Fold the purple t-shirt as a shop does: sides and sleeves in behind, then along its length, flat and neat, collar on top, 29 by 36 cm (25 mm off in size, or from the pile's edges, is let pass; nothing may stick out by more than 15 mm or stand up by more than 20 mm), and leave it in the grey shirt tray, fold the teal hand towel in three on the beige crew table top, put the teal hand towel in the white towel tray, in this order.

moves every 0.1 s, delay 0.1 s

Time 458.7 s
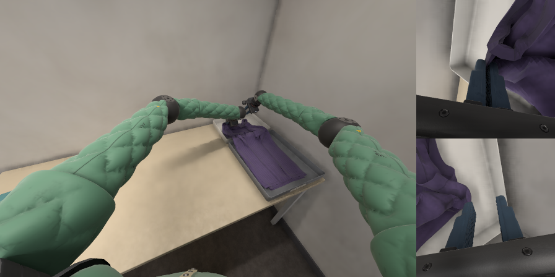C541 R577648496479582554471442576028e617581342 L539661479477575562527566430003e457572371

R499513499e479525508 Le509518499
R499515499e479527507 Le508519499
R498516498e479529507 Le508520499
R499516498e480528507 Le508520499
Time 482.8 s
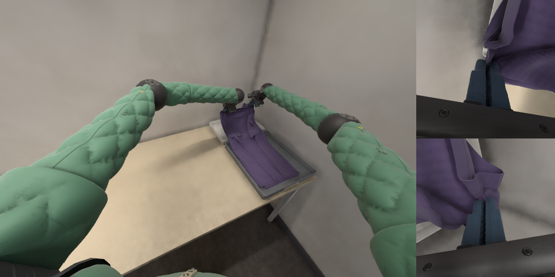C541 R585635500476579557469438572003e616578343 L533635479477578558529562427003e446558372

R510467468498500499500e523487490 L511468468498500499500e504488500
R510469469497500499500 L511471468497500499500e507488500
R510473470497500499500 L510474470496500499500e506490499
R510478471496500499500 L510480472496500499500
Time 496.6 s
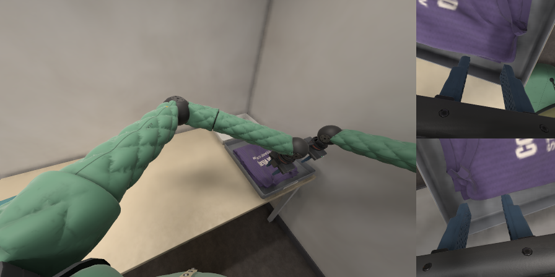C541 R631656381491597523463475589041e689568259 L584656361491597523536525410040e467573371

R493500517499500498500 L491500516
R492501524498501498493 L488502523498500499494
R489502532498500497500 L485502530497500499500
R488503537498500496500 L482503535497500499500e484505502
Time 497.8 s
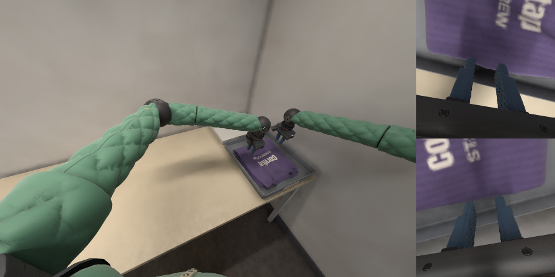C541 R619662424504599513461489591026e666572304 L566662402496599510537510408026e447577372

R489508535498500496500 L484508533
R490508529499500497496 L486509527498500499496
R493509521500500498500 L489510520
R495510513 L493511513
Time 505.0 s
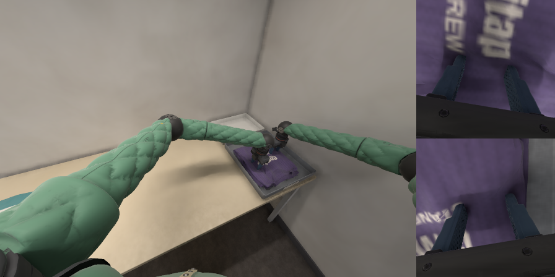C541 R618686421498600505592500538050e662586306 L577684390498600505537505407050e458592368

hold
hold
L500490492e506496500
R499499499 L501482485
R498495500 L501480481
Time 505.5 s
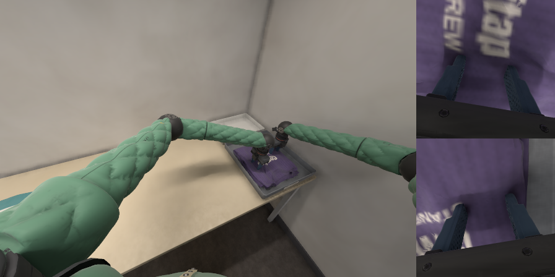C541 R618686421498600505592500538050e662586306 L577683389498600505537505407050e458591369

R498491502 L501485479
R496485505 L502492476
R495481507 L503497474
R494481509 L502500474
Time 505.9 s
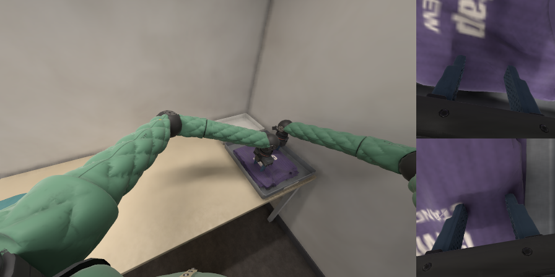C541 R617683422498600505592500538050e662585307 L578678381498600505537505407051e457588369

R494485511 L502501477
R493492515 L501504484
R493498518 L500508490e508507497
R495504514 L499513494
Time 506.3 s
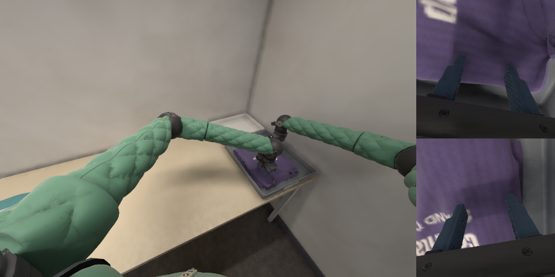C541 R615678427498600505592500538050e659584311 L580679372498600505537505407051e458590369

R497509506 L499515496
R498512501 L499514496
R498513500e487511509 L499510497
R498512500e487510509
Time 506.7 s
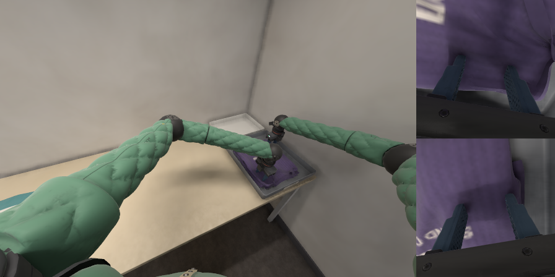C541 R614682431498600505592500538050e655586313 L580685370498600505537505407050e459593368

R499509499e488509509 L499501499500500500497
L499498499
R500501499 L498493500500500500494
L497485503
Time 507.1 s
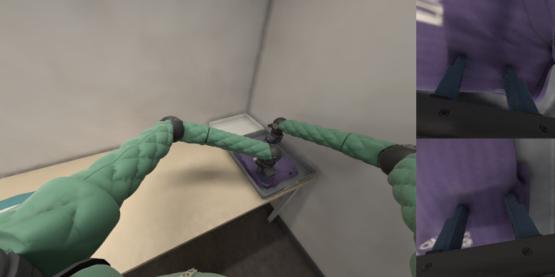C541 R614686431498600505592500538049e654588315 L580686370498600505537505407047e460594368

R499499499500500500504 L497478506
R499496499 L497472506e500488503
R499492500 L497470507e500484504
R499485501500500500497 L497470507
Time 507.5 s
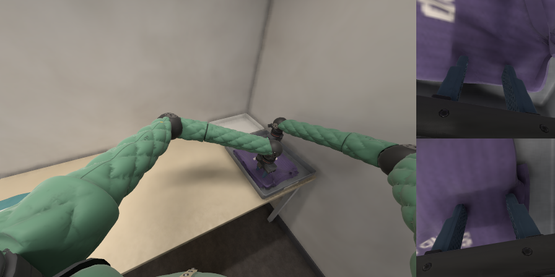C541 R614685432498600505592500538053e654587315 L579678372498600505537505407044e458590369

R499480501 L496471507500500500496
R500480501 L496475507
R499483501500500500508 L496481507
R498487501 L497487506
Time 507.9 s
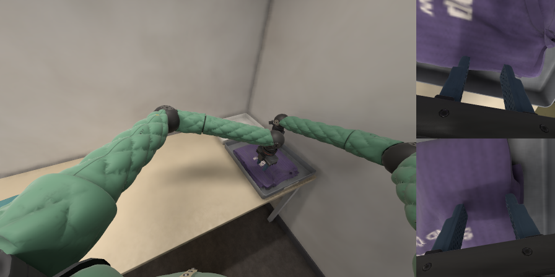C541 R614679432498600505592500538050e655585314 L578667375498600505537505407040e455583371

R498490502500500500514 L498490507500500500497
R499493501 L498492507
R499493501500500501506 L498492507
R499493500 L499492507
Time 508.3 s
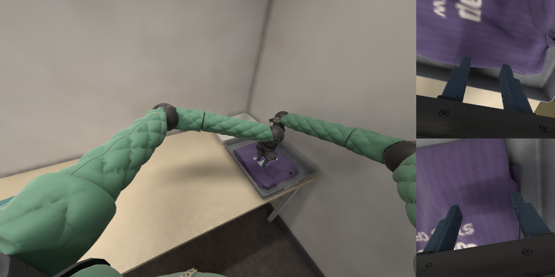C541 R614676433498600505592500538064e655583315 L577663379498600505537505407037e454581371

R499493500499500501506 L499493507
R499493500499500502500 L499494507
R499494501499500502506 L498495507500500500497
R500495500499500502500 L499495507
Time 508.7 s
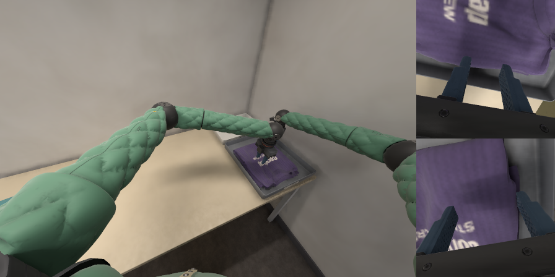C541 R614673434496600504592503538076e655583315 L577661382498600505537505407037e454579371

R499495501499500502506 L499495507500500500505
R499495500 L499495506
R498495500500500501506 L499495505e506500499
R499496499500500501500 L499496504e507500499
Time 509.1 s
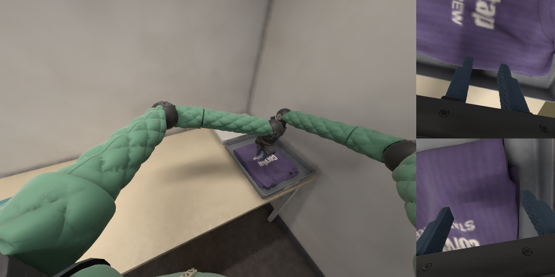C541 R614672434493600502592506538088e655583315 L577659385498600504537505407032e454579371

R499496499500500501506 L500496503
R499497499500500501500 L500497502
L499497501501500500503
hold
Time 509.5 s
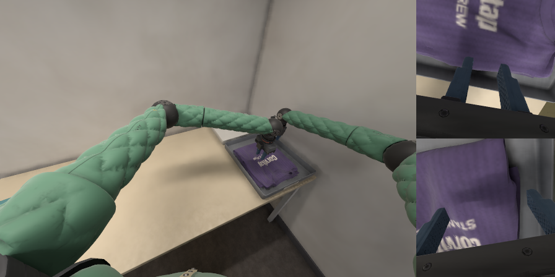C541 R614672434491600502592507538100e655583315 L578659387498600504537505407032e455578372

hold
L499499499500500499495
hold
L499498499500500500500
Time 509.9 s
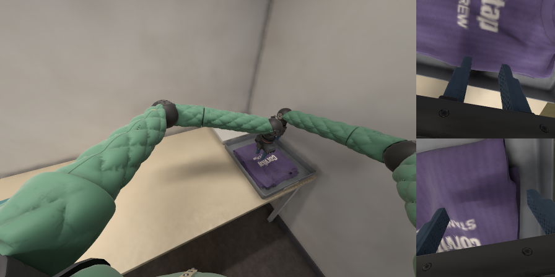C541 R614672434491600502592507538100e655583315 L577659387498600505537505407034e454578372

L499498499
hold
hold
R500502501499500500500
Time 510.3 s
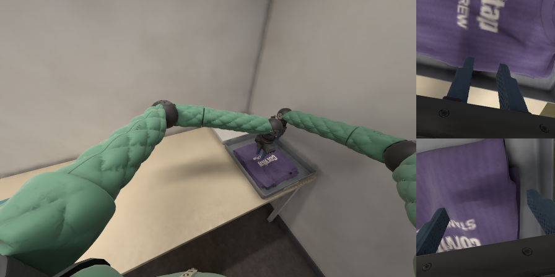C541 R614672434491600502592507538100e655583315 L577659387498600505537505407030e454578372

R501506503
R502511504498500499500
R503514504e481510515
R501516502
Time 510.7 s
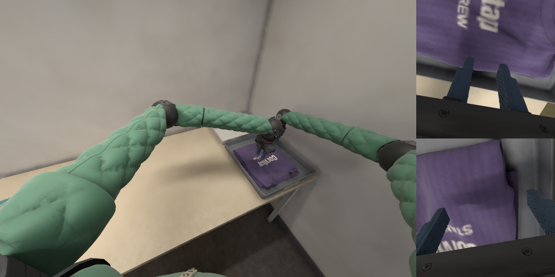C541 R615676436491600500592508538100e653585316 L577659387498600505537505407030e454578372

R500516500 L499498499
R499516499
R499516499
R499512499
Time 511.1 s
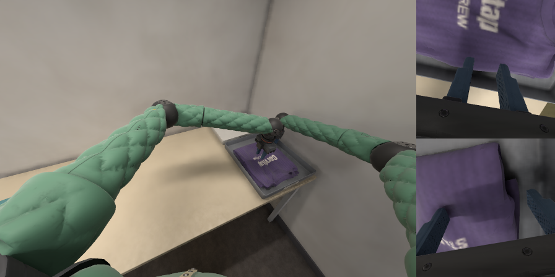C541 R615683436492600500592508538100e650588318 L578658387498600505537505407030e454577372

R499509499500500500494
R497504499
R497500498500500500488
R496498498
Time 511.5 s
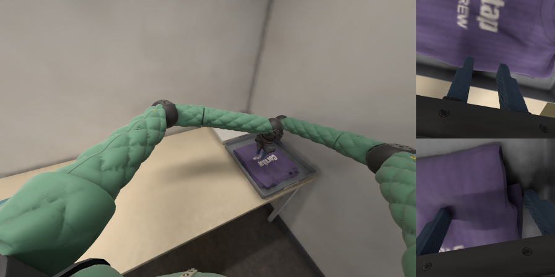C541 R615686436491600500592508538089e649590318 L578658387498600505537505407030e454578372

R496499497500500500490
R494500497
R495499497500500500496
hold
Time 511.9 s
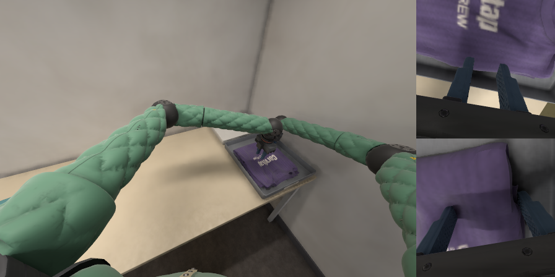C541 R613687436490600499592509538075e649591318 L578658387498600505537505407030e455578372

R497499498
hold
R498499498500500499507
R499498499
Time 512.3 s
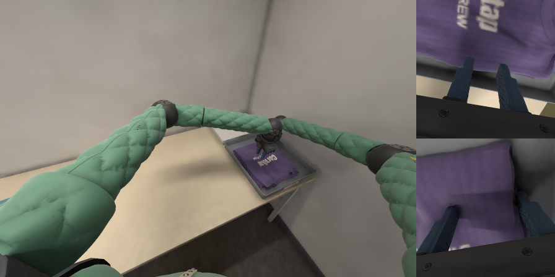C541 R613686436490600499592509538075e649591318 L578658387498600505537505407030e454578372

R501496500501500499511
R502489499
R502481497500500499504e496494505
R503476496
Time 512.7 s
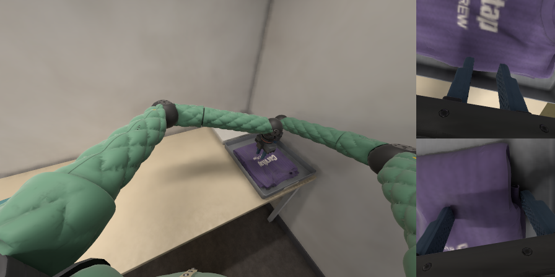C541 R614684435491600500592508538090e650590318 L578658387498600505537505407030e454578371

R504477493500500500506
R508484487
R510492482500500500504
R511497481
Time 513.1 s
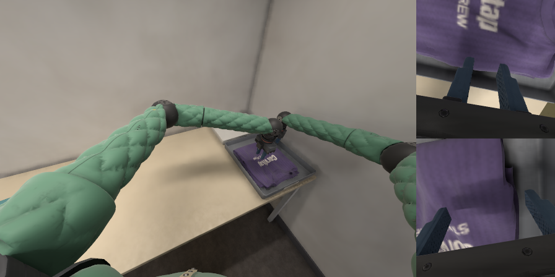C541 R616677432491600500592508538100e655585315 L578658387498600505537505407030e455578372

R508499483
R504502489
R501507495
R499514499
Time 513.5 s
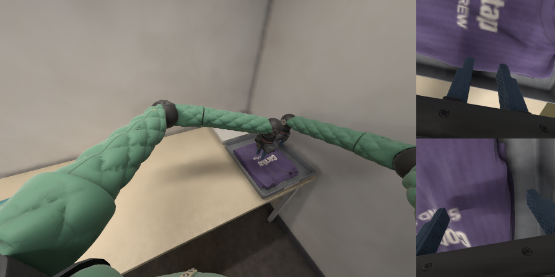C541 R619678427491600500592508538100e659585309 L577658387498600505537505407030e454578372

R499518499e487511510
R499517498
R499511499500500500495
R498506498
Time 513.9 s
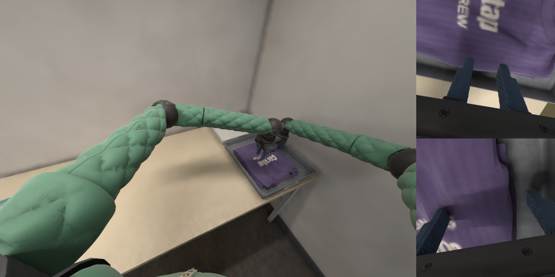C541 R620685426491600500592508538100e658587310 L577658387498600505537505407030e454578372

R497501498500500500491
R497498498
R496499497500500500494
R495499497
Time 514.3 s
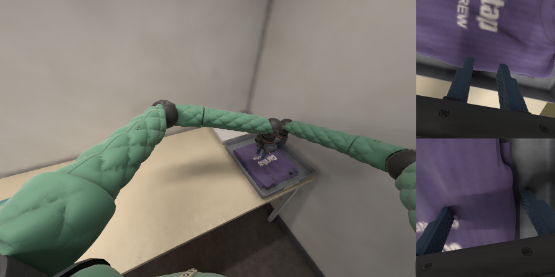C541 R619687426491600499592509538083e658589311 L577658387498600505537505407030e454578372

R495499497500500500491
R495499498
R497499498
R497499498500500499503
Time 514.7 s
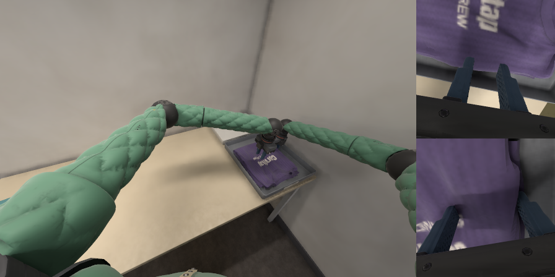C541 R617687426490600499592509538073e658589310 L578658387498600505537505407030e454578372

R498499499500500499509
R500498500501500499500
R501496500501500499510
R503490498
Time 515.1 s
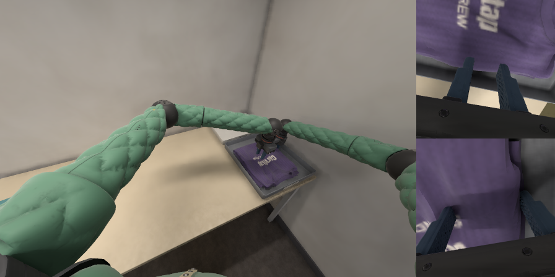C541 R617687426491600500592508538086e658589310 L577658387498600505537505407030e454578372

R503483497500500499504
R503478496
R502475495500500500503
R503475494501500500500
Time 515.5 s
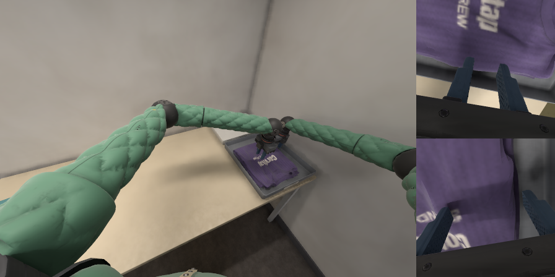C541 R618680424492600500592508538093e660586309 L577658387498600505537505407030e454578372

R502477495501500499504e501493500
R501479496502500498500e500492502
R501480496502500497503
R502485495502500498500
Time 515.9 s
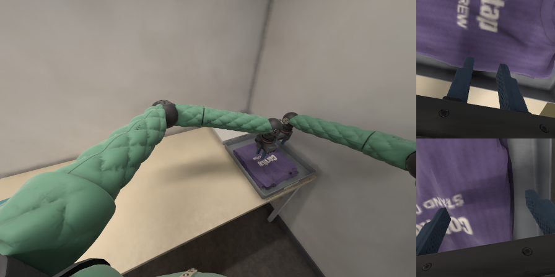C541 R620672423494600502592505538100e663581306 L577658387498600505537505407030e454578372

R500489497501500499500
R500494498501500499500
hold
hold
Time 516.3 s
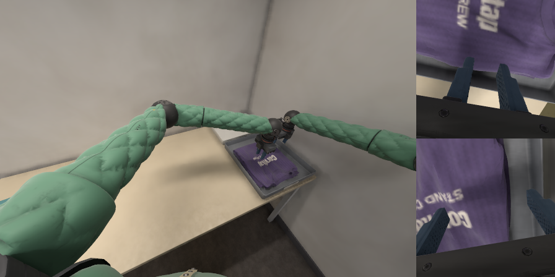C541 R620668422496600504592503538100e665579304 L577658387498600505537505407030e454578372

hold
R496500505
R493502512499500501500
R488505521498500501500
R486507528498500501500
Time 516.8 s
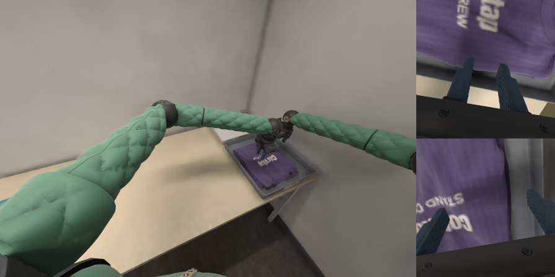C541 R619669425495600503592503538100e663580307 L577658387498600505537505407030e454578372

R483509532499500502500
R484511532499500502500e458513538
R488511525499500501500e462512531
R491511518
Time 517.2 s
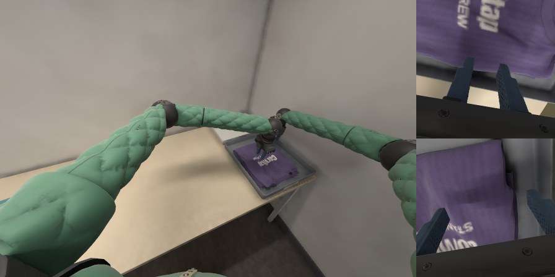C541 R614674437492600500592507538100e652584317 L577659387498600505537505407030e454578371

R495513507
R498514502
R499516499
R499517499
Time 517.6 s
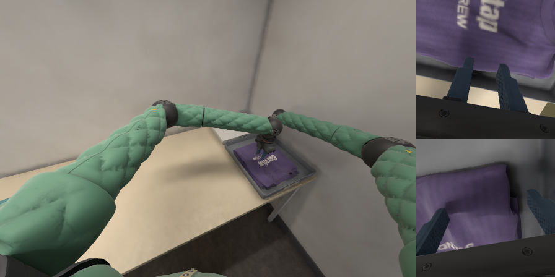C541 R612680442492600500592508538100e646587322 L578658387498600505537505407030e455578371

R499514499
R499509499500500500494
R498504498
R497500498500500500487
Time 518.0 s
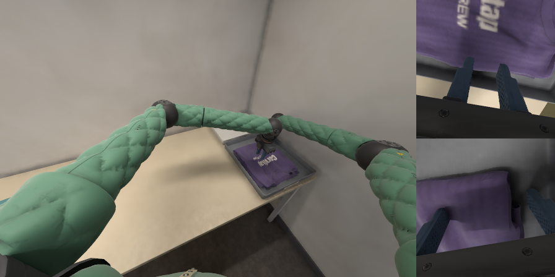C541 R612686442492600500592508538100e644591323 L578658387498600505537505407030e455578371

R496499498
R495499497500500500490
R494500497
R495499497500500500495
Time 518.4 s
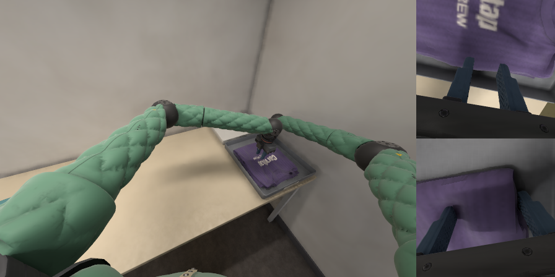C541 R611687442491600500592509538078e643591323 L578658387498600505537505407030e455578372

R494499497
hold
R497499498
R498499498500500499508
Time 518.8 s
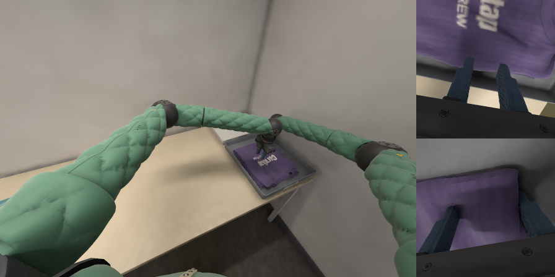C541 R609687441490600500592509538072e644592323 L578658387498600505537505407030e455578372

R499498499
R501495500501500499513
R502488498
R503481496500500499505e496495505
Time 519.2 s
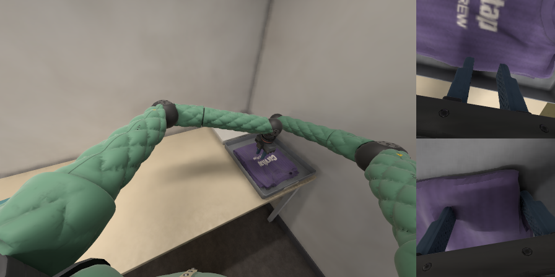C541 R609686441491600500592508538085e644591323 L578658387498600505537505407030e455578372

R505476494e499492503
R506477491500500500505e502493501
R510484483
R513492476500500500505
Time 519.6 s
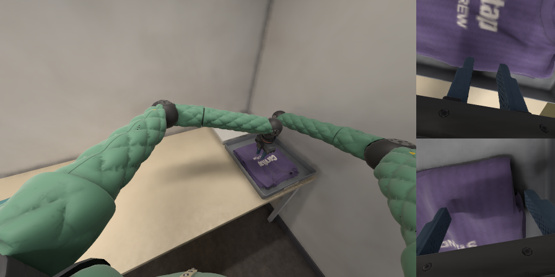C541 R611679439492600500592508538095e648586320 L578658387498600505537505407030e455578371

R514497473
R511497476
R506498484
hold
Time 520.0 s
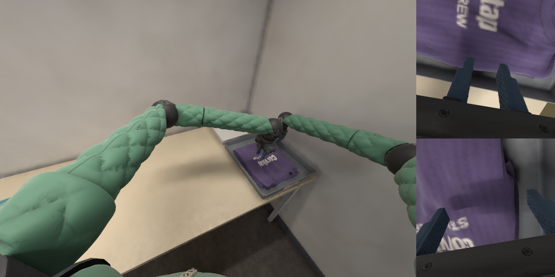C541 R617677430492600500592508538100e657585312 L577658387498600505537505407030e454578372

R498498499
hold
hold
hold
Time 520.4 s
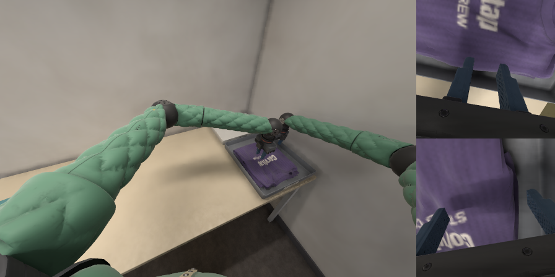C541 R617677428492600500592508538100e658585311 L577658387498600505537505407030e454578372

hold
R500497499
hold
R499498499 L499498499
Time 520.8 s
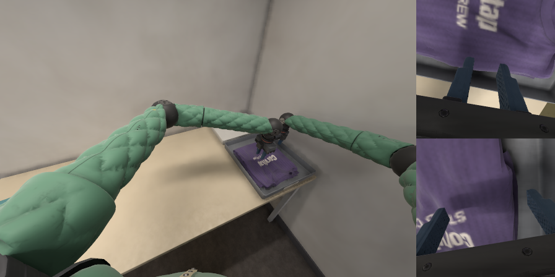C541 R617677428491600500592508538100e658585311 L577658387498600505537505407030e454578372

hold
hold
R499502499
R499508499
R499515499 L499499499
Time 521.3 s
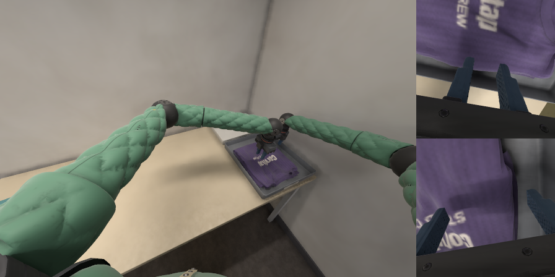C541 R618678428491600500592508538100e658585311 L578658387498600505537505407030e454578372

R499518499e486513511
R500517499
R499512499500500500493
R498506498
